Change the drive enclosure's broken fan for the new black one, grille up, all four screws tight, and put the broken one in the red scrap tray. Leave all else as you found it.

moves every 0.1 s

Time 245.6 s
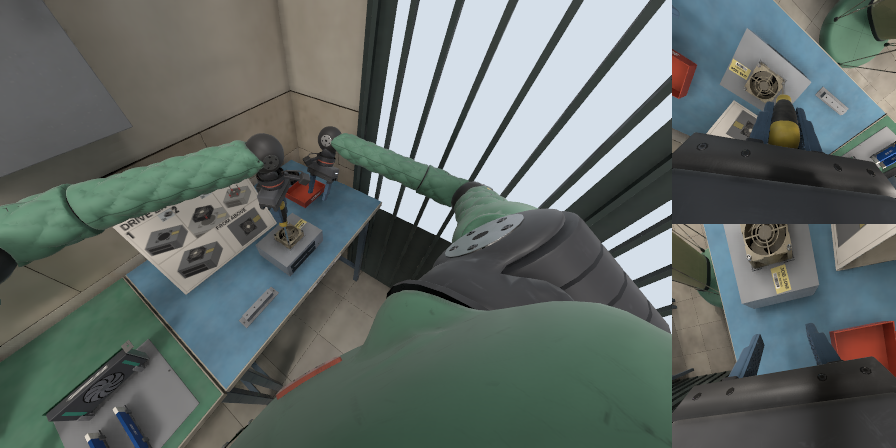C551 R483655413475590465418500558060e606620371 L461631364502600499479499402029e358574290 E462550

L500498497501503500500
hold
hold
L500499498
L500501499
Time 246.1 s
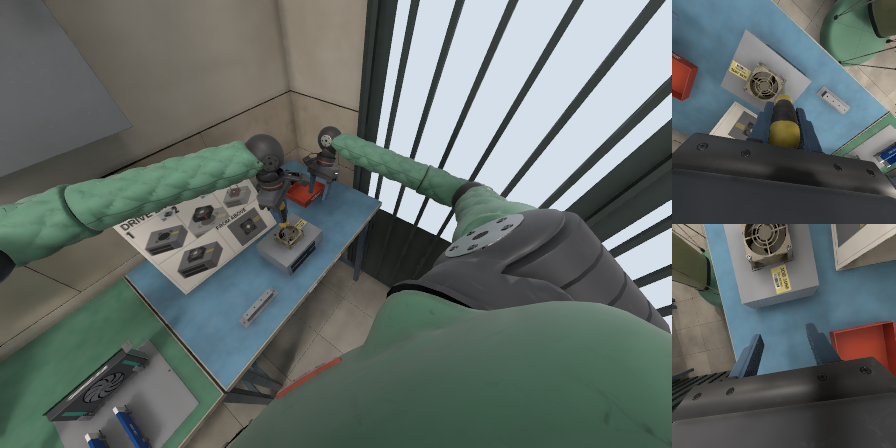C551 R483655413475590465418500558060e606620371 L461631364502600499477500403029e358574290 E462550

L500503499
L501505498
L500504498
L500504498
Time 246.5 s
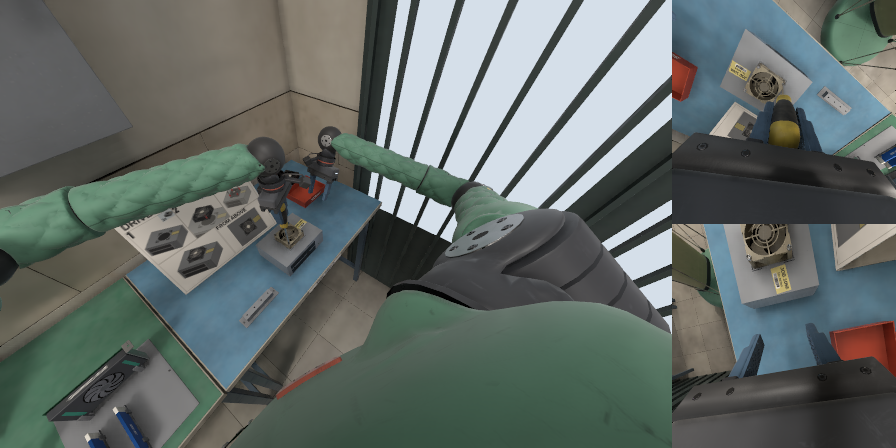C551 R483655413475590465418500558060e606620371 L461633364501600500477500403029e358574290 E462550

L500503498
hold
L501502499499495500500
L501502499499485500500
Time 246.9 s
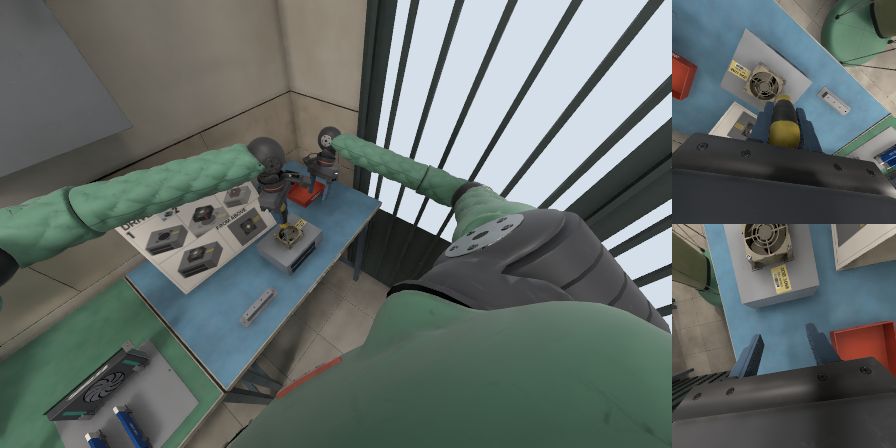C550 R483655413475590465418500558060e606620371 L461633365501600500480500402029e359575290 E462550

L500502498500476499500
L500502499500468499500
L499501499500463499500
L500501498500462499500
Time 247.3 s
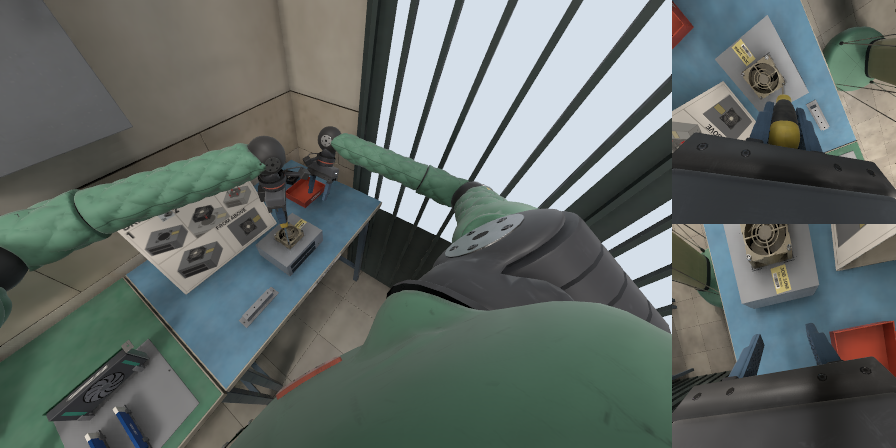C551 R483655413475590465418500558060e606620371 L461633365501600500523500403029e359578290 E462550

L500502498500462499500
L501502500499462500500
L500502499499462499500
L500502498500462499500
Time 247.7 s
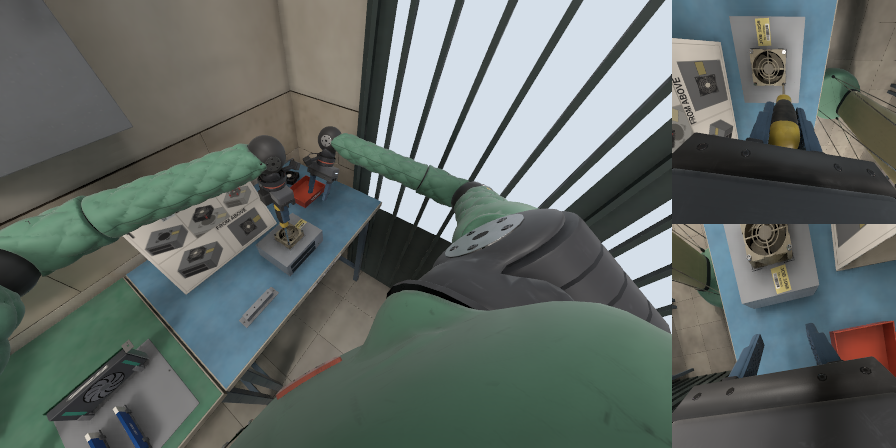C550 R483655413475590465418500558060e606620371 L461633366501600500571500430029e360583289 E462550

L499501498500462499500
L500501498500462499500
L500502498500461499500
L500502498500462499500
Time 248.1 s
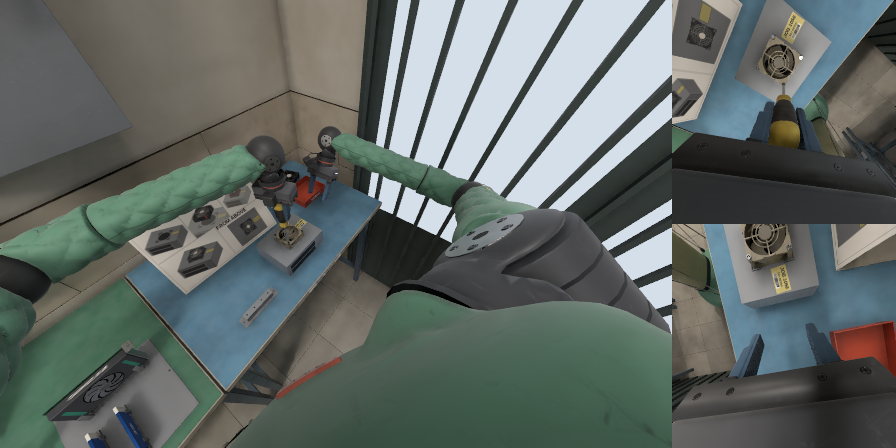C551 R483655413475590465418500558060e606620371 L460633366500600501598500479029e361588288 E462550

L500502498500462499500
L500501498500463499500
L500501498500462499500
L500502498500462499500
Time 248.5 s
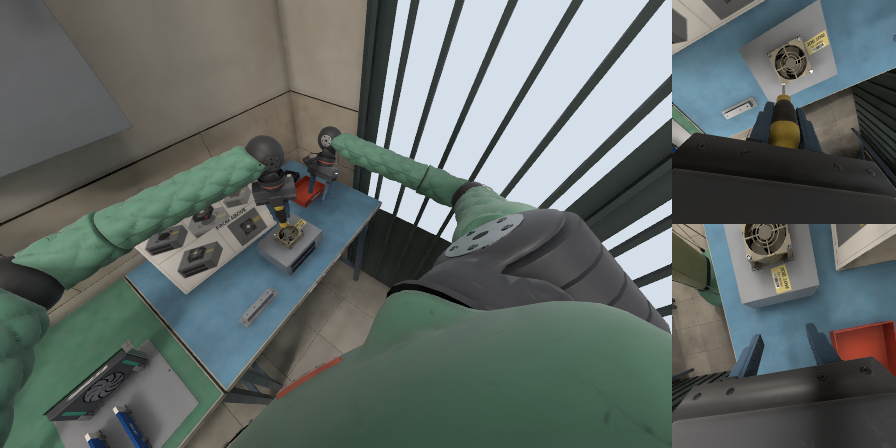C550 R483655413475590465418500558060e606620371 L460633366499600501594500533029e363594287 E462550

L500502498500461499500
L500502498500462499500
L500501498500462499500
L501501497501462499500
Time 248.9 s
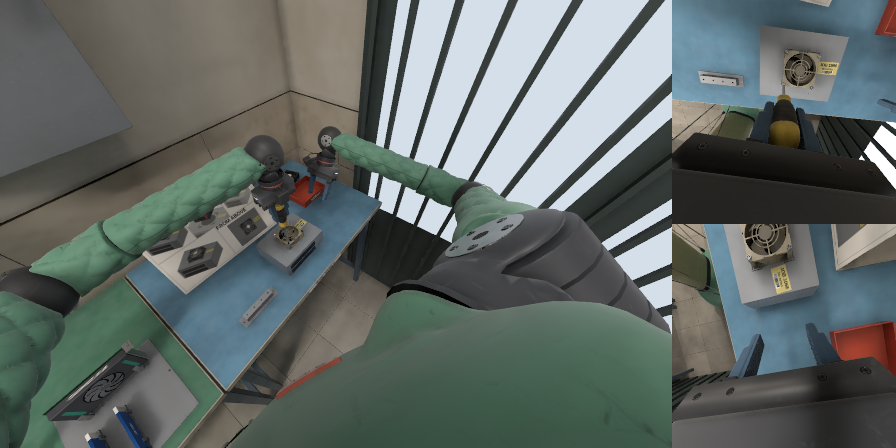C550 R483655413475590465418500558060e606620371 L459633366498600500562501579029e365601286 E462550

L501502497501465499500
L501502497501471499500
L499502498500480498500
L500502499500490498500
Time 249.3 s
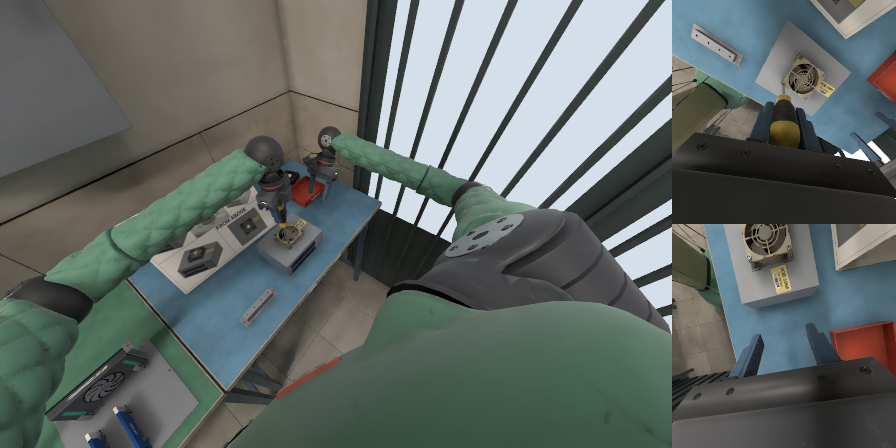C550 R483655413475590465418500558060e606620371 L459633366498600500525500597029e367607285 E462550

hold
L501502498
L501502498501500499500
L501501497501497499500
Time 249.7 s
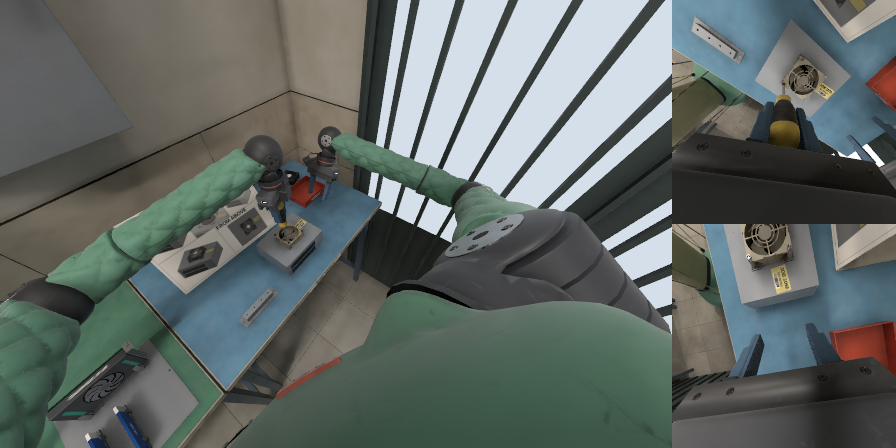C550 R483655413475590465418500558060e606620371 L459633366498600500522501598029e367607285 E462550

L501501497501490499500
L501502497501481499500
L501502498500474499500
L501501498500472499500
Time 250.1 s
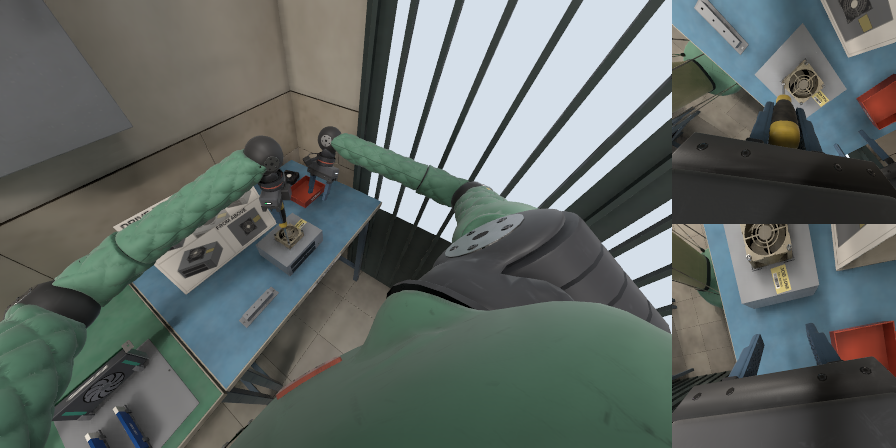C550 R483655413475590465418500558060e606620371 L458633366498600500497500600029e369611284 E462550

L501501497501477499500
L501501497501485499500
hold
hold
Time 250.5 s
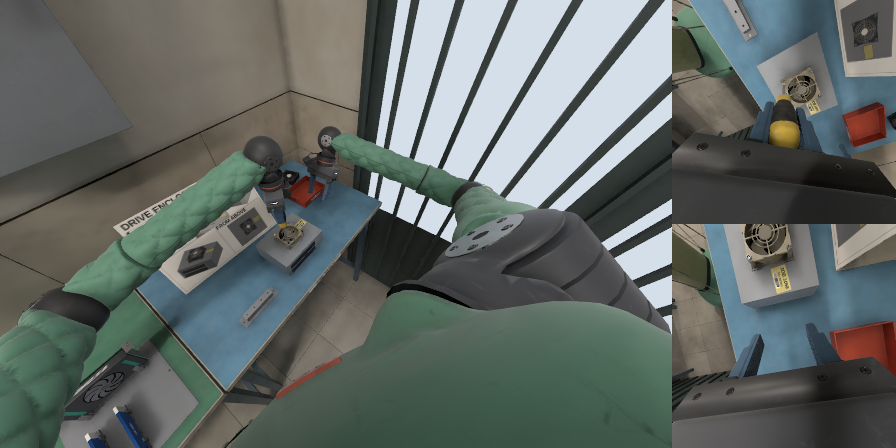C550 R483655413475590465418500558060e606620371 L458633365498600500474500597029e371614283 E462550

L500496498e499494503
L501494499e496488505
L501492499e495485506
L500492498e495483506
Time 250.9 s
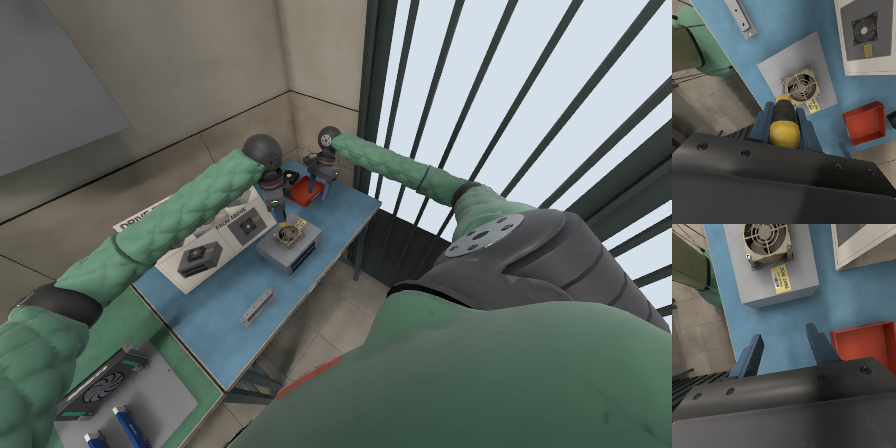C551 R483655413475590465418500558060e606620371 L459631365499600500474500597029e369610284 E462550

L500494499500505500500e492477506
L498497500500513500500e489471506
L496498501500526500500
L494498503500537499500e493480504
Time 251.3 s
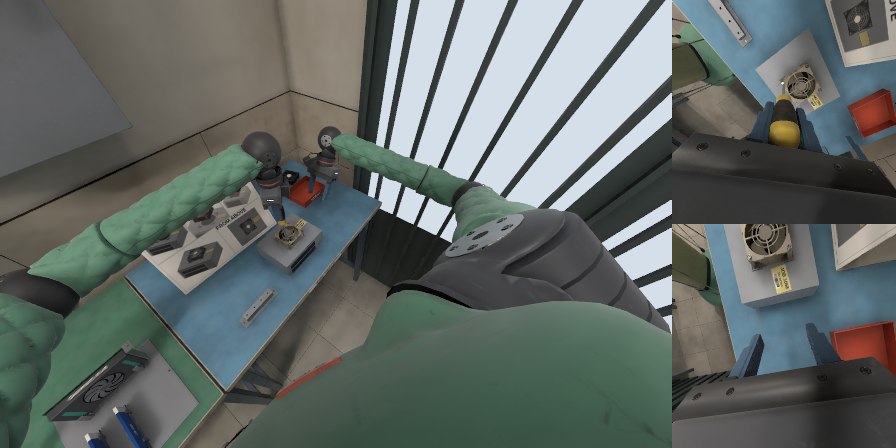C551 R483655413475590465418500558060e606620371 L458630366498600500494500600029e364600286 E462550

L494498504500546499500
L495498504500552500500
L495498503501554500500
L495498503501554500500e496481504
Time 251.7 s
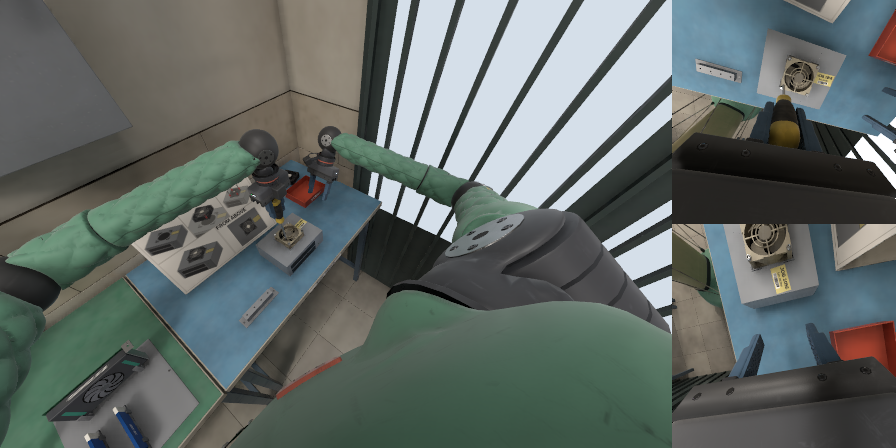C551 R483655413475590465418500558060e606620371 L456630368499600501562499578029e361592286 E462550

L494498504500555500500
L494498504500555500500
L495499503500553500500
L495499502501554500500e499485504
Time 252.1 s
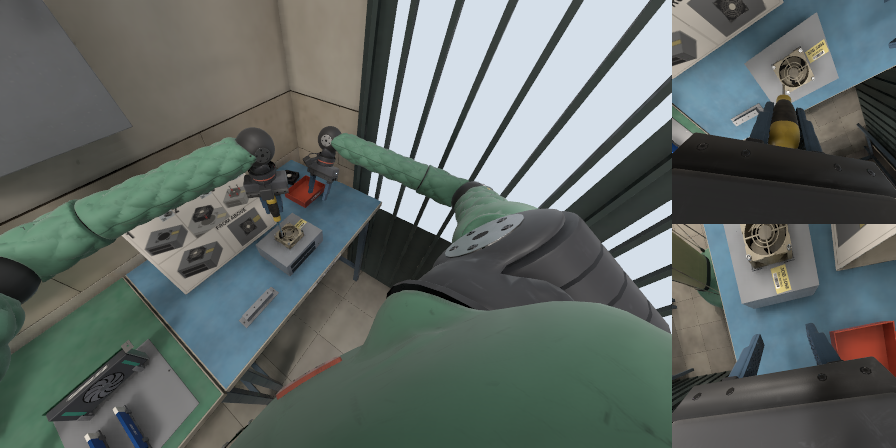C551 R483655413475590465418500558060e606620371 L454630371501600501600499509029e359585287 E462550

L495499504500554500500
L494499503500555500500
L495498503500555500500
L494499501501554500500e499489502
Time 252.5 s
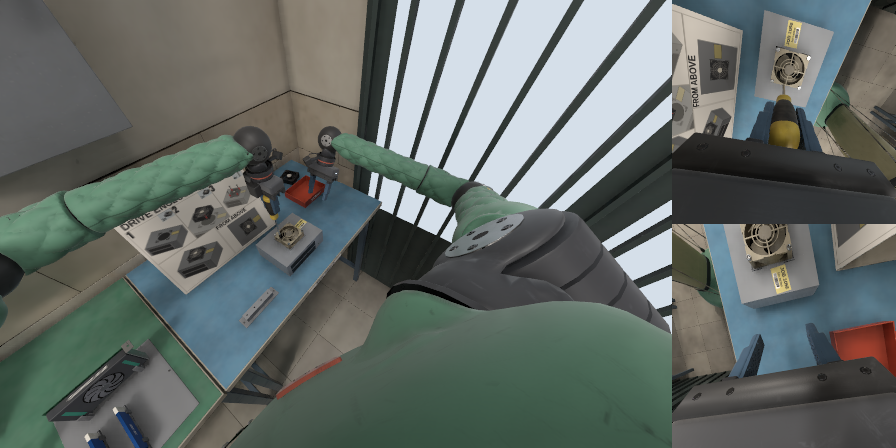C551 R484655413475590465418500558060e606620371 L452631372501600500576499434029e357579288 E462550

L494499501501554500500
L494498502500553500500
L493500502500555500500
L492500501501554500500e500491502
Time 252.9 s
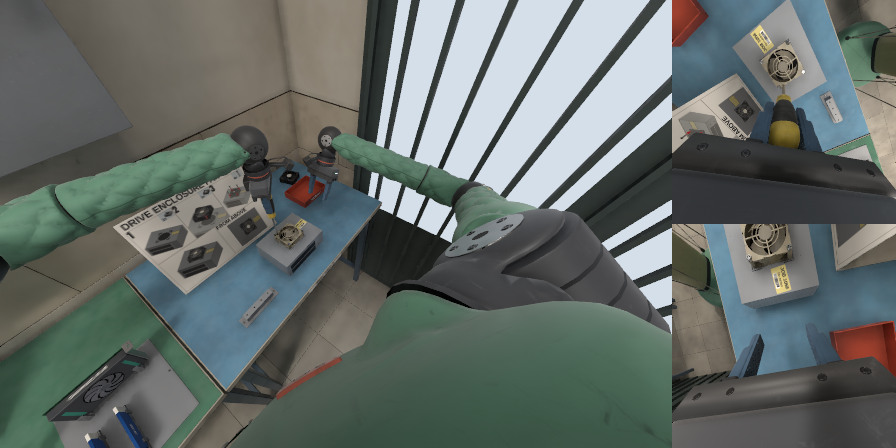C551 R484655413475590465418500558060e606620371 L449631373502600499504499400029e356574287 E462550

L493499501501548500500
L494498503500544500500
L495499501500532500500
L497499500500519500500
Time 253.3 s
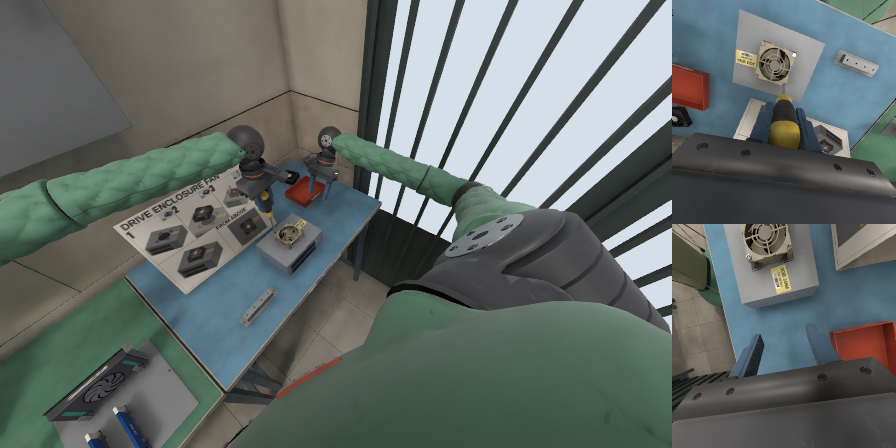C551 R484655413475590465418500558060e606620371 L446632374501600499445500416029e355571287 E462550

L499498498501509500500
hold
hold
hold
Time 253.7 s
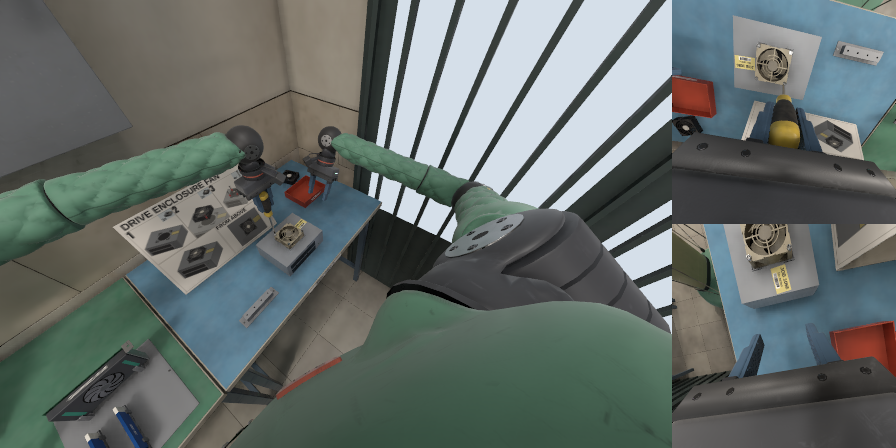C551 R484655413475590465418500558060e606620371 L446631374501600499439500421029e355570287 E462550

L499500498
L499502497
L499504497
L500506497
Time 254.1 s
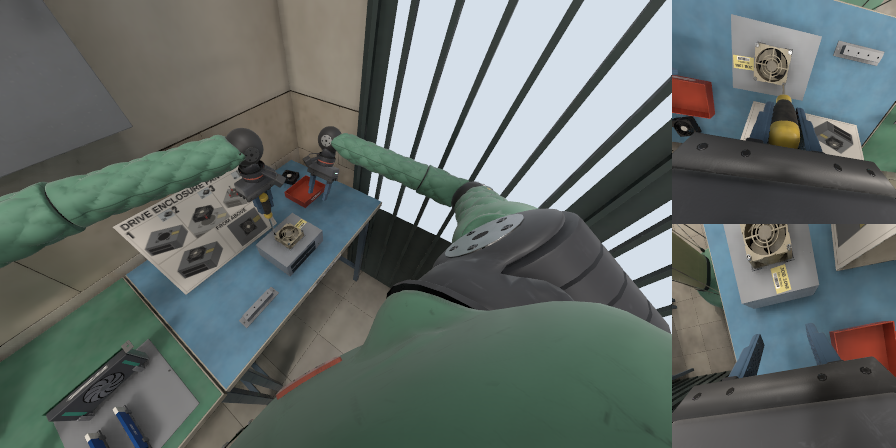C551 R484655413475590465418500558060e606620371 L446633374501600499439500421029e354571286 E462550

L500506498
L500506498
hold
hold
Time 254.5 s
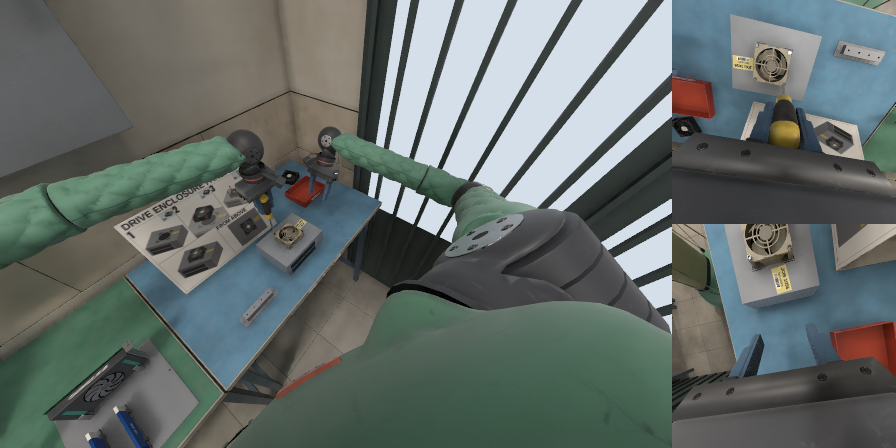C550 R483655414475590465418500558060e606620371 L446634375501600500439500421029e354572287 E462550

L500504499
hold
L500504498500500500500
L500504498
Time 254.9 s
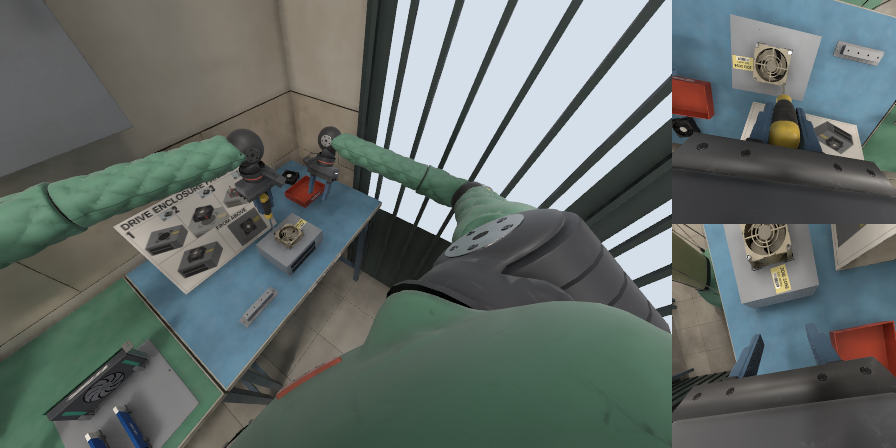C550 R483655413475590465418500558060e606620371 L446633374501600499439500421029e355572287 E462550

hold
hold
L500504499500498500500
L500504499500494500500
L500504499500490500500
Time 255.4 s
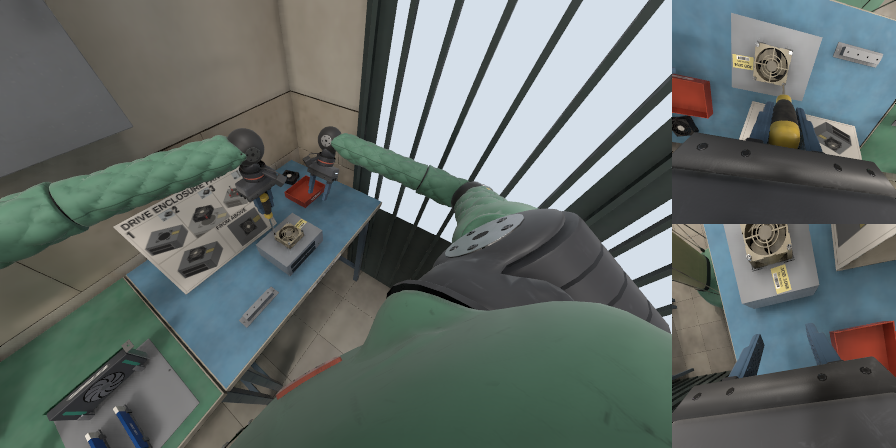C550 R483655413475590465418500558060e606620371 L446633375501600498442499419029e355572287 E462550

L500504497501486500500
L500504497501482500500
L499504499500479499500
L499504499500475499500
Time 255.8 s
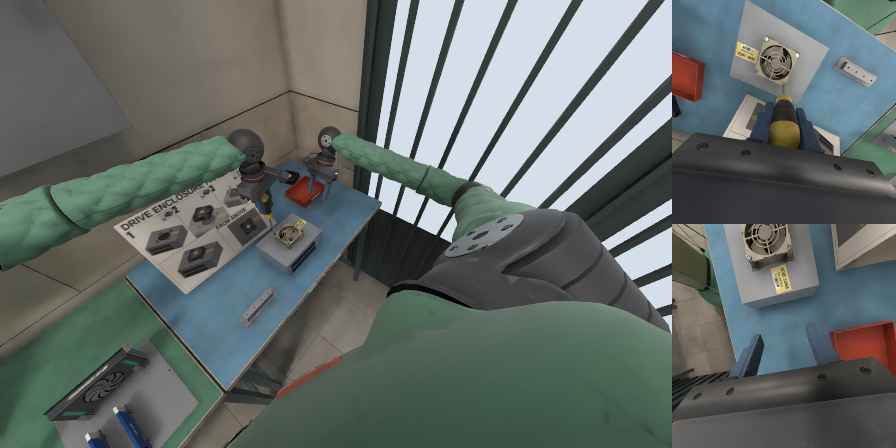C550 R483655413475590465418500558060e606620371 L446633375502600499463500407029e355574287 E462550

L500504499500470500500
L500504499500467500500
L500504499500463500500
L500504499500462500500
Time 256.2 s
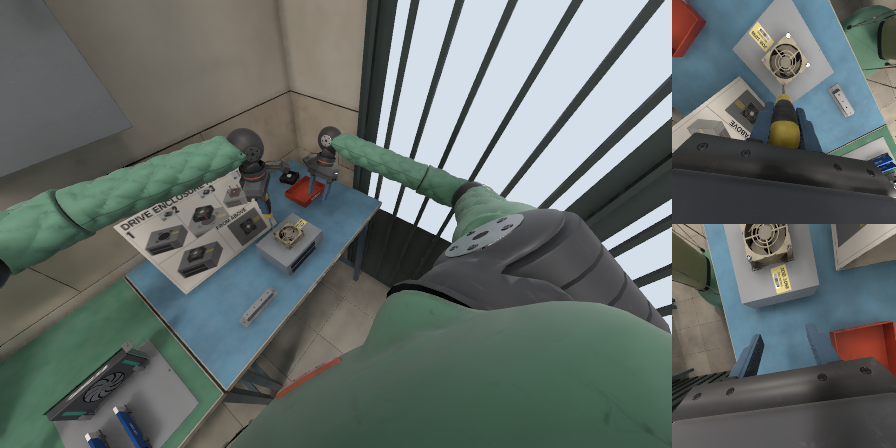C550 R483655413475590465418500558060e606620371 L446633375502600500510499400029e355577286 E462550

L500504499500462500500
L500504499500462500500
L500504499500462500500
L499504498500461499500
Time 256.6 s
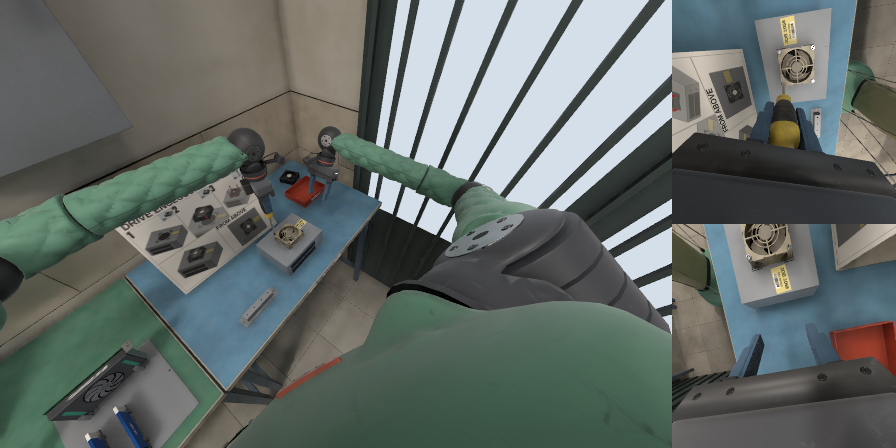C550 R483655413475590465418500558060e606620371 L446633376501600500561500421029e357581286 E462550

L499504498500462499500
L499504498500462499500
L501504498500462500500
L499504498500461499500
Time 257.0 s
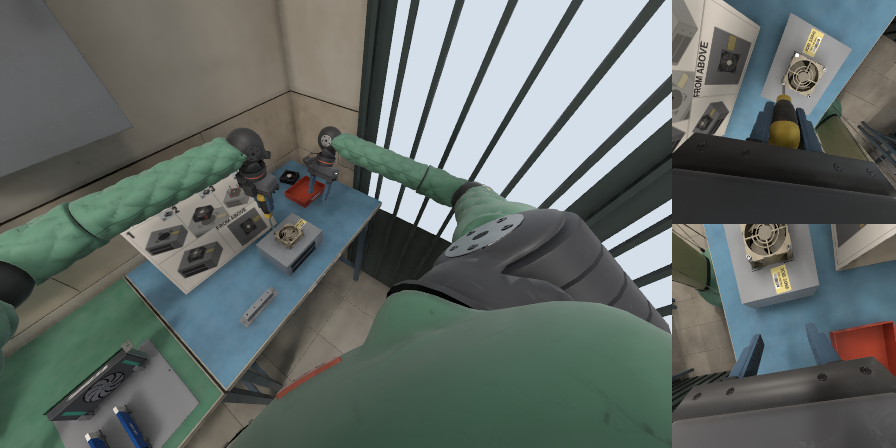C550 R483655413475590465418500558060e606620371 L446633376501600502594500465029e357586286 E462550

L500504498500462499500
L500504498500463499500
L500504498500462499500
L499504498500461498500
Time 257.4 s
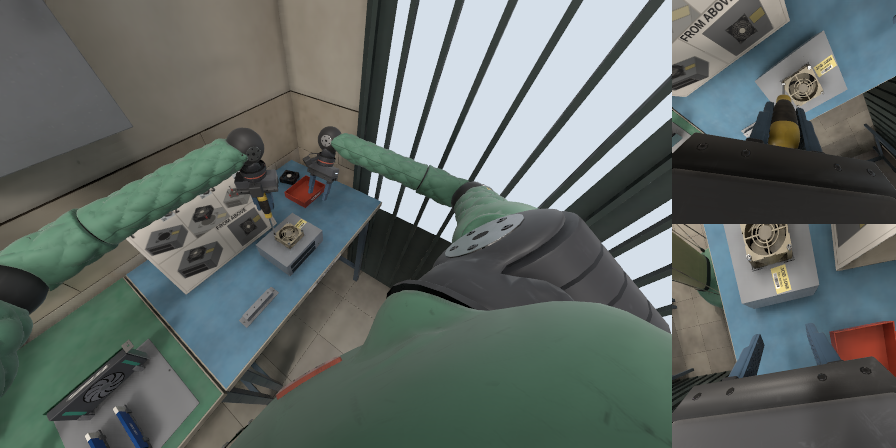C550 R483655413475590465418500558060e606620371 L445633377500600502598500520029e359592285 E462550

L500504498500462499500
L500504498500462499500
L500504498500462499500
L500504498500461499500
